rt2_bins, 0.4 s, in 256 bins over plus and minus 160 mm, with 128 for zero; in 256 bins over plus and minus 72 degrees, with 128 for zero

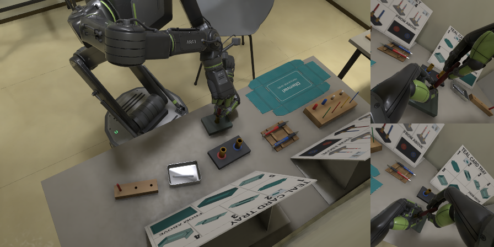R 484 -81 879, 0 0 -100, 92 -40 0, 5, tips 13 34 124, 24 54 125, 6 54 126, -10 43 56, -22 42 51. L 483 -78 807, 0 -95 -31, -100 0 0, 0, tips 15 -36 124, 16 -57 126, 7 -45 62, -10 -43 56, -22 -42 51. Base. Camera 714 -633 1640, -31 45 -84, 80 60 3

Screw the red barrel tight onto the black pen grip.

0 128 128 128 128 128 128 255 129 129 128 128 128 128 128 128 128 128 128 128 128 128 128 128 128 128 128 128 128 236 128 133 128 127 123 129 128 128 128 128 128 128 128 128 128 128 128 128
